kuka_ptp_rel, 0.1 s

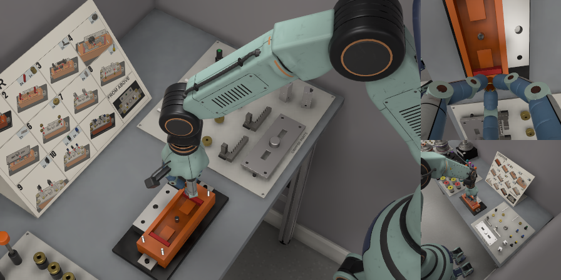R joints -24 26 102 -4 46 66, 440 202 106, 0 0 -100, 78 -63 0, 9, tips 0 -13 146, 10 6 147, -11 6 146. Torso joints 287. Base. Camera 47 704 1153, 32 -49 -81, -83 -56 0

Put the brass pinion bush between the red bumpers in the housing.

PTP_REL {A1 -1.64, A2 1.34, A3 -0.49, A4 -0.19, A5 -1.14, A6 -0.65}
GRIP(0.0)
